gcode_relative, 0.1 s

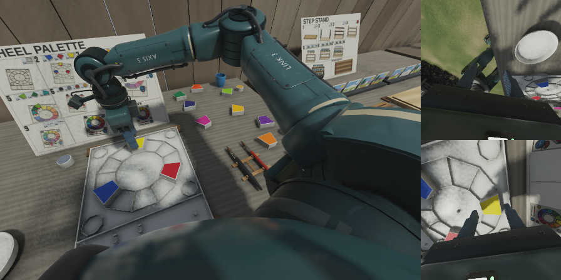R 500 -78 53, 0 0 -100, 96 -27 0, 57. L 286 326 156, -32 -20 -93, 73 -68 -10, 58. Base. Head -39 46. Camera 92 -51 385, 54 -44 -72, -63 -78 0

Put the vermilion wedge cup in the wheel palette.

T1 G91 G1 X-0.2 Y-8.2 Z1.6 A0.0 B0.0 C0.0 S78.1
